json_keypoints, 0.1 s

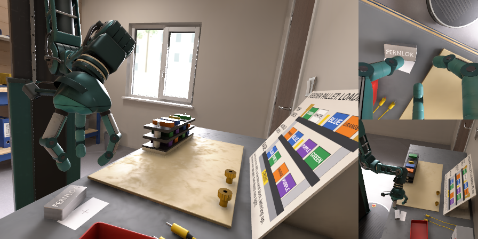R 433 -38 81, 0 1 -100, -31 95 1, 54, tips 0 -35 152, 31 18 152, -31 18 152. Base. Camera 799 -158 235, -69 71 -17, 70 71 10
{"arm": {"points": [433.0, -38.9, 200.8, 444.4, -73.4, 80.5, 421.0, -2.7, 81.0], "thumb": [0.0, -35.3, 152.3], "index": [30.7, 17.7, 152.2], "middle": [-31.1, 18.0, 152.0]}, "base": [0.0, 0.0, 0.000]}

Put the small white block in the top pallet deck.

{"arm": {"points": [446.4, -69.2, 191.7, 454.9, -105.8, 71.7, 438.2, -32.7, 71.7], "index": [30.5, 17.9, 152.0], "middle": [-30.8, 17.9, 151.8]}, "base": [-0.1, 0.0, 0.000]}
